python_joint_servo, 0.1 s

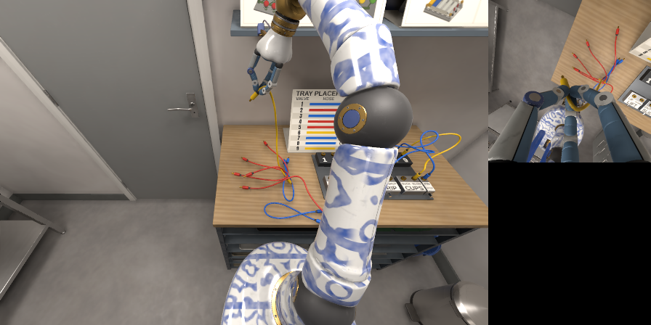R joints 17 30 43 49 -6 100 115, 550 104 437, 3 27 -96, -10 -96 -27, 3, tips 0 -9 147, 7 4 146, -8 7 148. Torso joints 593. Base. Head 0 50. Camera 17 151 733, 64 0 -77, 0 -100 0
arm.servo_j([0.304, 0.519, 0.757, 0.864, -0.103, 1.749, 2.013])
arm.gripper.move(0.003)
arm.move_thumb(0.000, -0.009, 0.147)
arm.move_index(0.007, 0.004, 0.146)
arm.move_middle(-0.008, 0.007, 0.148)
torso.move(0.593)
base.move(0.000, 0.000, 0.000)
head.move(0.000, 0.873)

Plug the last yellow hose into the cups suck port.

arm.servo_j([0.383, 0.515, 0.837, 0.868, -0.041, 1.709, 2.064])
arm.gripper.move(0.000)
arm.move_thumb(0.000, -0.004, 0.145)
arm.move_middle(-0.003, -0.003, 0.143)
